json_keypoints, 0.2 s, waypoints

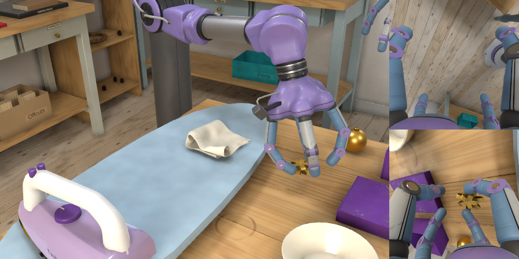R 835 -272 68, 35 0 -94, -65 72 -24, 59, tips 0 -38 178, 41 -3 178, -2 41 178, -38 0 178. L 736 258 193, 0 0 -100, 0 -100 0, 195, tips 0 110 179, 110 0 179, 0 -110 179, -110 0 179. Camera 1244 -911 551, -68 55 -48, 65 76 -4
{"right": {"points": [793.3, -271.7, 180.1, 860.8, -300.7, 77.2, 809.1, -243.7, 57.8], "thumb": [0.0, -37.7, 178.1], "index": [41.4, -3.1, 178.2], "middle": [-2.5, 41.3, 178.4], "ring": [-37.7, 0.0, 177.7]}, "left": {"points": [736.3, 258.3, 313.4, 736.3, 150.5, 193.5, 736.3, 365.9, 193.4], "thumb": [0.0, 109.8, 178.8], "index": [109.9, 0.0, 178.8], "middle": [0.0, -109.9, 178.8], "ring": [-109.9, 0.0, 178.8]}}

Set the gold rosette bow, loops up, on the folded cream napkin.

{"right": {"points": [773.9, -277.6, 219.2, 840.2, -305.7, 115.8, 790.0, -250.4, 97.2], "thumb": [0.0, -38.7, 178.1], "index": [39.3, -0.2, 178.0], "middle": [0.3, 38.4, 177.6], "ring": [-38.0, 0.0, 177.8]}, "left": {"points": [736.3, 258.3, 313.6, 736.5, 150.6, 193.6, 736.3, 366.0, 193.7]}}
